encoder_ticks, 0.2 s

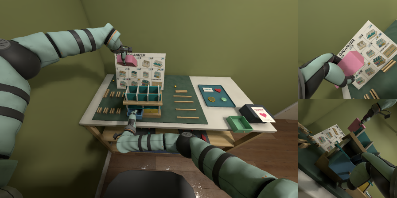R joints 55 -6 -86 67 110 118 -115, 474 109 855, 68 -13 -72, 71 -11 69, 41, tips 13 13 104, 18 67 106, 3 66 105. L joints 104 48 -92 67 -119 64 -148, 687 170 1123, 9 1 -100, -100 0 -9, 10, tips 13 -27 104, 18 -49 105, 4 -50 103. Torso joints 286. Base. Camera 119 5 1414, 68 3 -73, 4 -100 0
2673,1980,1068,2809,3303,3393,738,41,13,13,104,18,67,106,3,66,105,3232,2589,1004,2808,699,2773,366,10,13,-27,104,18,-49,105,4,-50,103,286,0,0,2048

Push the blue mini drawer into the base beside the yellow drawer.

2673,1982,1068,2817,3297,3403,729,58,13,4,104,18,75,106,3,75,105,3233,2590,1004,2809,699,2773,367,0,14,-37,101,17,-46,104,4,-49,102,286,0,0,2048
